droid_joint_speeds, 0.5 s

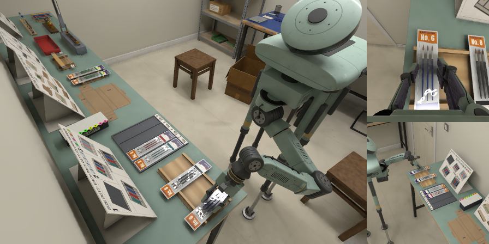R joints -83 70 68 130 -71 -92 136, 685 133 45, 52 -7 -85, 7 -99 13, 43. Torso joints 620. Base. Camera 1041 337 851, -47 -54 -70, -79 61 6

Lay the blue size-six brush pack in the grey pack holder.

[0.18, 0.12, -0.12, 0.02, -0.08, -0.09, -0.20, 0.72, 0.000, 0.000, 0.000, 0.000]
